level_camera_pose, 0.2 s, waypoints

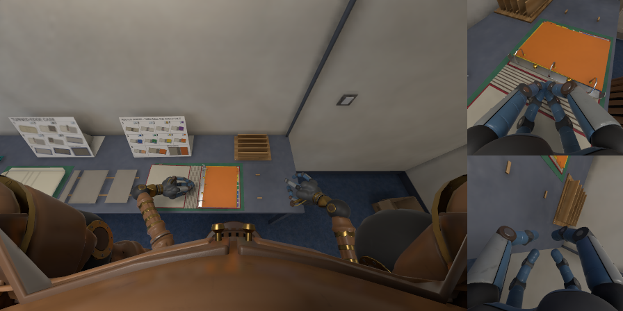R 328 844 305, -29 70 65, 44 -50 74, 44, tips 0 -32 179, 32 0 179, 0 32 179, -32 0 179. L -273 961 332, 72 61 35, 69 -56 -45, 3, tips 0 11 180, 8 0 180, 0 -12 182, -8 0 180. Base. Head 0 60. Camera 1011, 0 87 50, 100 0 0
R582711326471570565544450574044t500500500i500500500m500500500r500500500 L432740333572561535569444455003t500500500i500500500m500500500r500500500 B500500500 E500500

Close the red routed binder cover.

R582711326470570565544450575044i500500499r500500499 L419737328572561533569444454000t500503498i505500498m500499496r495501498 B500500499 E501500
